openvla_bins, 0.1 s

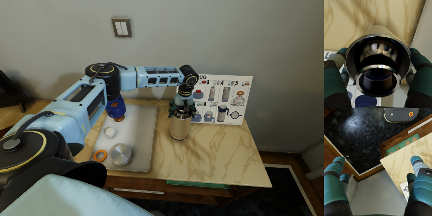R 426 204 241, 0 67 74, -83 -42 37, 112, tips 19 -66 131, 19 66 131, -19 66 131, -19 -66 131. L 99 24 714, 0 67 74, -100 1 -1, 102, tips 19 60 132, 19 -58 132, -19 -60 132, -19 58 132. Base. Head 34 48. Camera 735, 0 -67 -74

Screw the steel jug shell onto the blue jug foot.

128 128 128 128 128 128 255 128 128 128 128 128 128 128 128 128 128 128 128 128 128 129 128 128 128 189 128 128 128 128 128 128 128 128 128 128 128 128 128 128 128 128 128
